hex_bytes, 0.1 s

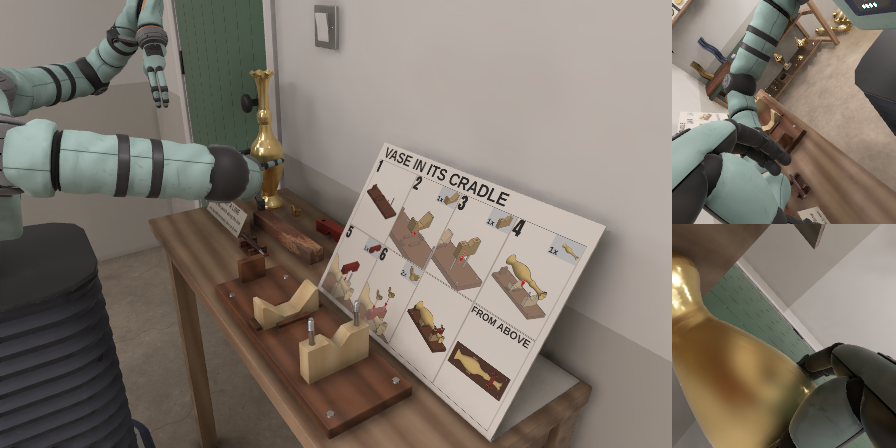R -179 390 1195, 59 0 81, -81 0 59, 80, tips 13 -8 104, 18 85 105, 3 84 105. L -387 220 1081, 0 100 0, -44 0 90, 55, tips 13 -5 105, 18 -72 105, 3 -73 105. Base. Camera 522, 0 44 90, 100 0 0

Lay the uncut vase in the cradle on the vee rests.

7DF80180380080080031880080080080080080080080080080080080080080080052A800800800800800800800800800800800800
